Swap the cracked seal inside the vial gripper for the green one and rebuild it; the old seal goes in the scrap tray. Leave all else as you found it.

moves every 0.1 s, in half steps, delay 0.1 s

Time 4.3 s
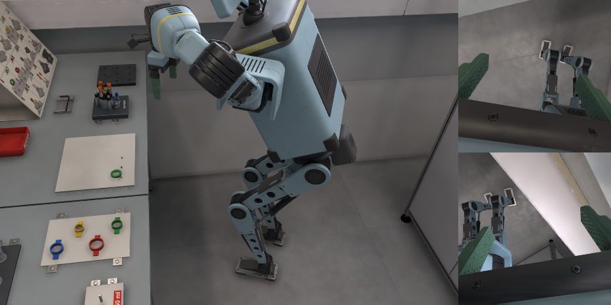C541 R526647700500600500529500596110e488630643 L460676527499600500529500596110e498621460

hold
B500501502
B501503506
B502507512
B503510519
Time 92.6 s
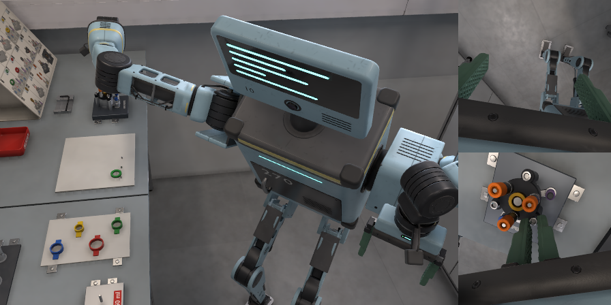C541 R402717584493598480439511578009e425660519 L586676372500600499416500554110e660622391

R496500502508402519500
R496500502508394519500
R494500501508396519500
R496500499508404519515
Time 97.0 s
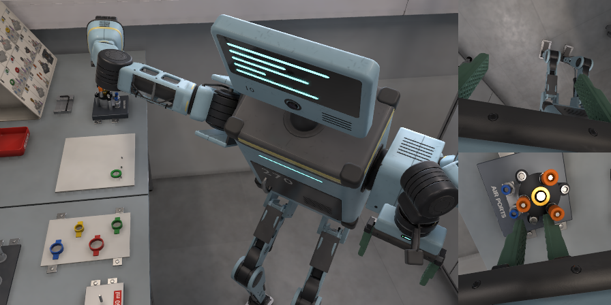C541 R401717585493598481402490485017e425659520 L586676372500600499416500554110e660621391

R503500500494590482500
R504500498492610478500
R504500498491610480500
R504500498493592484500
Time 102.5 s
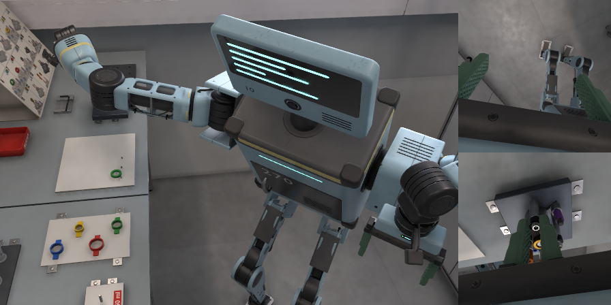C541 R390717576521598503485500599014e422668509 L586676372500600499416500554110e660621391

hold
hold
R502502501500534500500
R500498503500570500500
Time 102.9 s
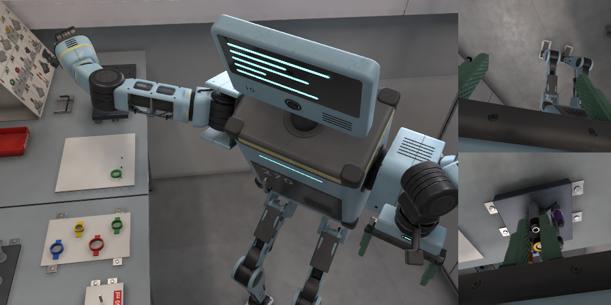C541 R390718576521598504485500599014e421669509 L586676372500600499416500554110e660621391

R502498504499582502500
R502498504499570502486
R500498500500500500500
R500500497500426500500
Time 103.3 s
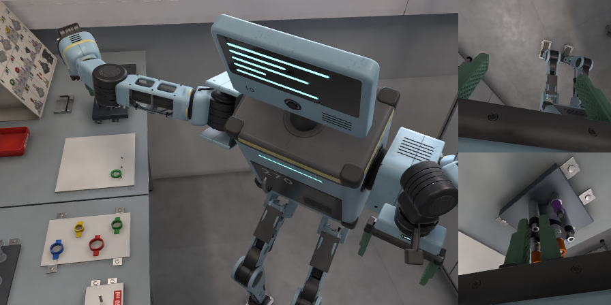C541 R391717577519598493536500593010e423668516 L586676372500600499416500554110e660621391

R499500494500394500500e494482451
R501500496500390497500
R501500496500390497500
R503500497500396500515e501466449
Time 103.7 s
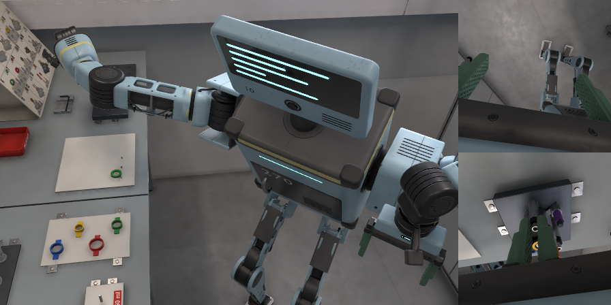C541 R390717576520598506471500596009e422666507 L586676372500600499416500554110e660622391

R501500498500464500505
R500500500500550500500
R498500506500598500500
R498500506500612500500
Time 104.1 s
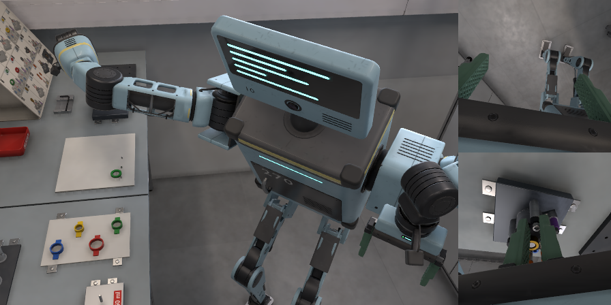C541 R391717575517598511449499586014e422663503 L586676372500600499416500554110e660622391

R499500504500616500500
R500498503499616502500
R502500501499564502486
R500500500500472500500
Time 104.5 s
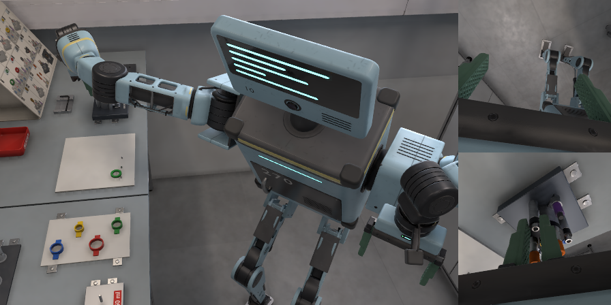C541 R390717576520598494531499595014e423665515 L586676372500600499416500554110e661622391

R498500496500406500500e495482462
R499500494500386500500
R501500496498386499500e499468448
R501500496501390498500
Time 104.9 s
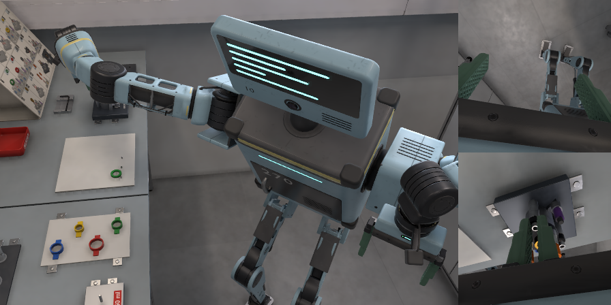C541 R390717576520598503484500599009e422663509 L586676372500600499416500554110e660621391

R503500497500418500515
R501500498500498500505
R499500502500574500500
R499500504504606501500
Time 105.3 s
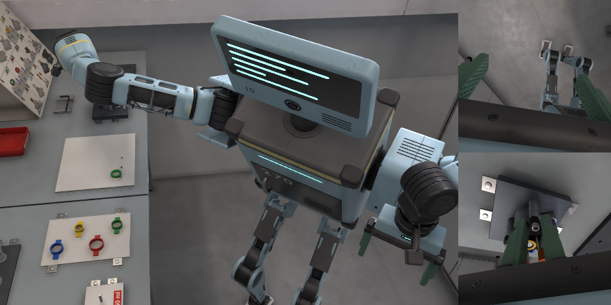C541 R391717575516598513440499580016e422659502 L586676372500600499416500554110e660621391

R498500506510612503500
R499500504516614506500
R502500504519604505486
R500500500504528501500
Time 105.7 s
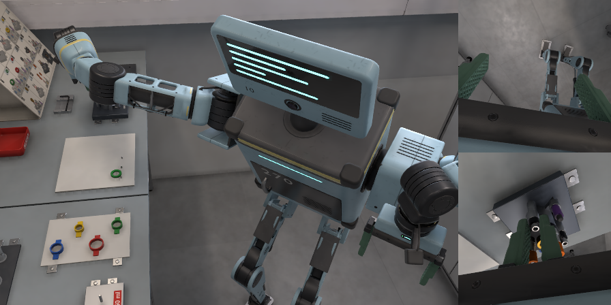C541 R390717576521598504518492598014e422664509 L586676372500600499416500554110e661621391

R500500497486440499500
R501500496477394497500
R501500496477384494500
R501500496477384494500
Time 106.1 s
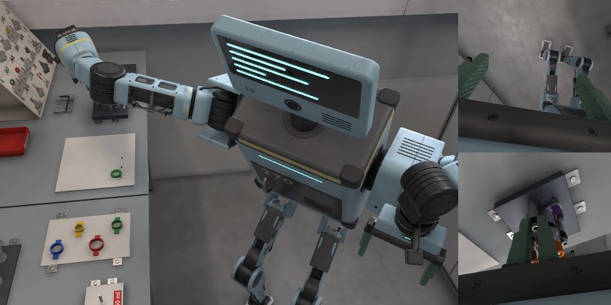C541 R390717576520598503495498600009e422663509 L586676372500600499416500554110e661621391

R503498497477396497515
R501498498493470499505
R499500502513560503500e500502500
R497502503522606505500
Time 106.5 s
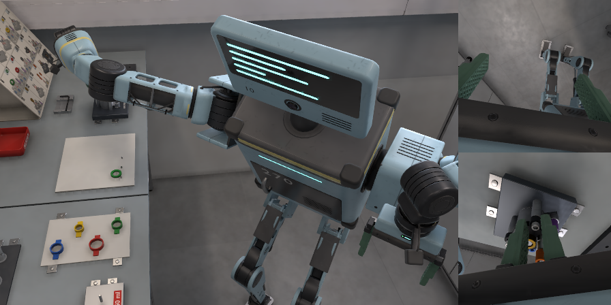C541 R391717575520598503439510579014e423661508 L586676372500600499416500554110e660621391

R499502504522616505500
R501500506525616505500
R501500506523606503486
R500500500506530502500
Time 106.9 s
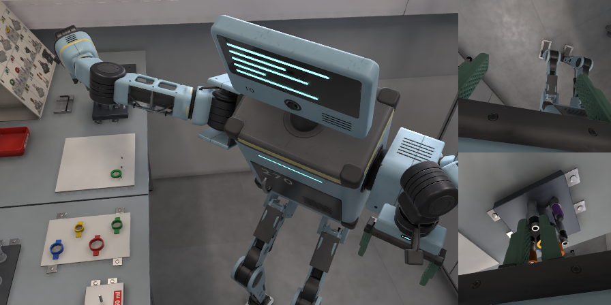C541 R391717576521598503517493598014e422664509 L586676372500600499416500554110e660621391

R500500497486440499500
R499500494478394495500
R499500494477384494500
R501500496475382495500e504476498
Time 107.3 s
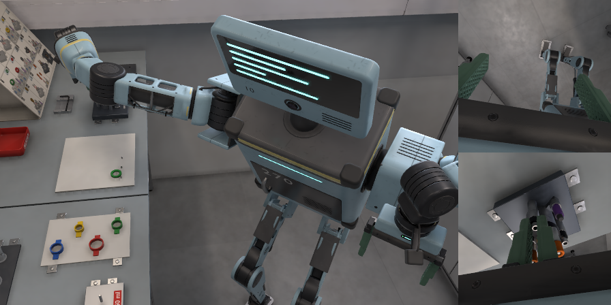C541 R391717576520598503496498600008e422663509 L586676372500600499416500554110e660621391

R501500496477394497514
R501500498493472499506
R499502502512562502500
R498502506520606504500
